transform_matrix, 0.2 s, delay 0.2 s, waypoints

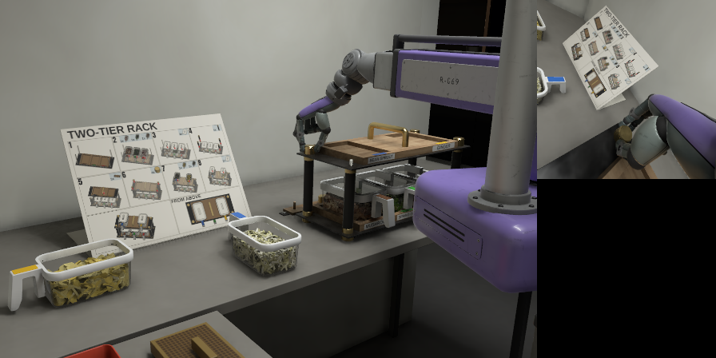R 621 234 1000, 0 0 -100, 62 79 0, 19, tips 14 32 121, 25 66 123, 7 66 123, -8 30 73, -16 31 64. Base. Camera -608 609 1274, 94 -20 -27, -21 -98 0
matrix: -0.786 0.618 0.002 0.621 0.618 0.786 0.003 0.234 0.000 0.004 -1.000 1.000; gripper: 0.019; thumb: 0.014 0.032 0.121; index: 0.025 0.066 0.123; middle: 0.007 0.066 0.123; ring: -0.008 0.030 0.073; little: -0.016 0.031 0.064
base: 0.000 0.000 0.000

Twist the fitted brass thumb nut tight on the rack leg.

matrix: -0.370 0.929 -0.004 0.617 0.929 0.370 -0.001 0.235 0.000 -0.004 -1.000 1.000; gripper: 0.001; thumb: 0.019 0.060 0.108; index: 0.021 0.043 0.116; middle: 0.005 0.044 0.112; ring: -0.008 0.029 0.068; little: -0.016 0.030 0.058
base: 0.000 0.000 -0.001
